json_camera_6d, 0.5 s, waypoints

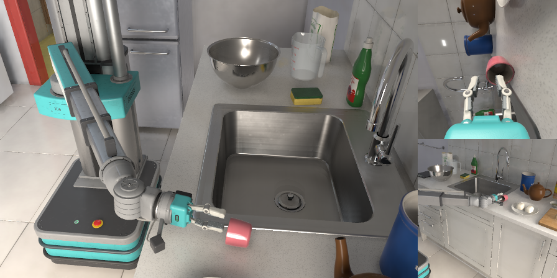R 21 166 762, 96 20 -17, -6 81 59, 29. Camera 1537, -1 -82 -57
{"arm": {"position": [0.021, 0.166, 0.762], "rotation": [-0.257, 0.558, -0.789, -0.058, 0.806, 0.589], "gripper": 0.029}}

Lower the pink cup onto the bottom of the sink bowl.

{"arm": {"position": [0.045, 0.170, 0.756], "rotation": [-0.257, 0.558, -0.789, -0.059, 0.806, 0.589], "gripper": 0.021}}
